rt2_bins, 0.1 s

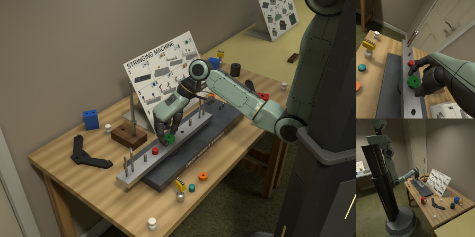R 316 336 106, 0 0 -100, -9 100 0, 13, tips -4 34 149, 43 78 150, 8 54 84, -14 51 74. Base. Camera -610 601 895, 77 -25 -59, -30 -95 1

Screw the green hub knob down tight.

0 128 128 128 128 128 128 255 130 131 128 125 125 128 128 128 128 128 128 128 128 128 128
